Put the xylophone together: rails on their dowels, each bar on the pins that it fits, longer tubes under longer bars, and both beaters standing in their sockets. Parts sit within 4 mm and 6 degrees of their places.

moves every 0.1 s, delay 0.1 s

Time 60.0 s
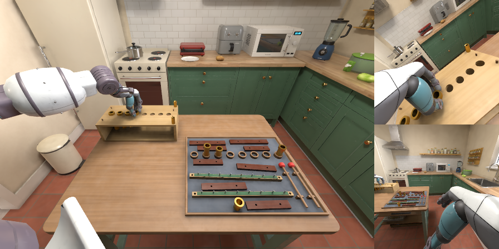C539 R644557188453583530533485593119t521487652i530630654m506630655e598599104 L428610419501600503486503401022t522464653i534421654m509420654e342552309 E540538

Lt500501500i500499500m500499500
L500501500
Lt500501500i500499500m500499500
Lt500502500m500499500
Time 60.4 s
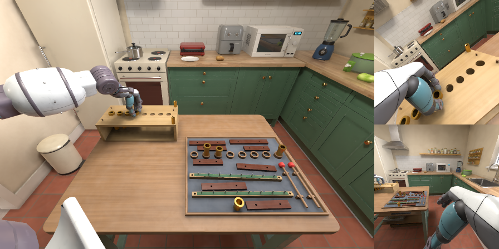C539 R644557188453583530533485593119t521487652i530630654m506630655e598599104 L428610419501600503486503401025t522465653i534419655m509418655e342552309 E540538

Lt500506500i500495500m500495500
Lt499507500i499494499m500494499
Lt499508501i499495500m500496500
Lt499506501i500498500m500499500
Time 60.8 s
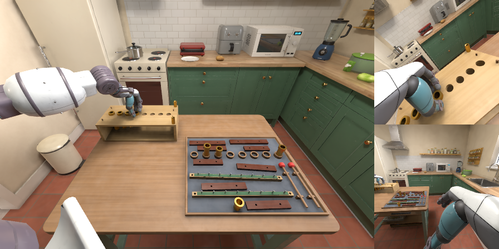C539 R644557188453583530533485593119t521487652i530630654m506630655e598599104 L428610419501600503486503401033t522468653i534415654m509414654e342552309 E540538

L500496500t499505500m500501500
L500487500t499504500i500501500
L508478497t499500500
L521473490t500497500
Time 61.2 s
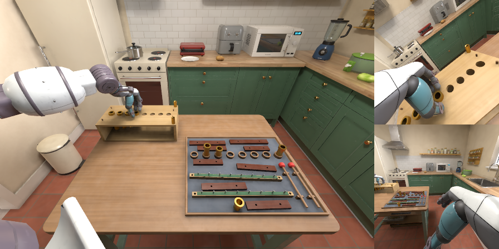C539 R644557187453583530533485593119t521487652i530630654m506630655e599599103 L428607419501600503486503401040t521474653i534413654m509413654e342551309 E540538

L535475482
L544481477e510496517
L548488474499500500500e513495521
L550493474t500499500e516494524
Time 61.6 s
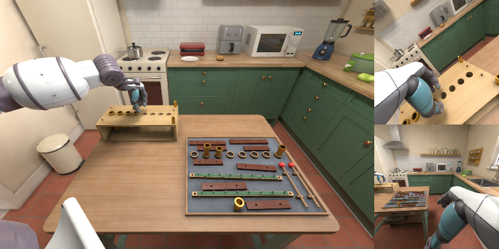C539 R644557187454583530533485593119t521487652i530630654m506630655e599599104 L440598412501600504486504401037t521471653i533414654m509413654e344549313 E540538

L551496474e519491527
L551499474499501501500e522489530
L551501474e525488532
L552499475
